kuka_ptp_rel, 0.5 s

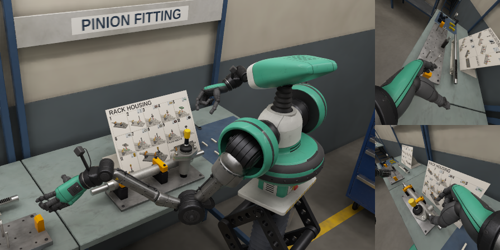R joints 59 67 -43 135 86 -56 62, 381 -59 286, -18 64 -74, 96 27 0, 29, tips 15 16 124, 15 77 125, 7 44 74, -10 41 66, -22 39 60. L joints 25 14 40 98 -1 -68 84, 524 608 163, 88 -3 -48, 13 -95 30, 96, tips 15 12 123, 21 -106 124, 4 -106 125, -13 -107 122, -28 -104 102. Torso joints 310. Base. Camera -489 1260 1091, 51 -71 -49, -78 -62 8

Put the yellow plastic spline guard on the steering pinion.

END
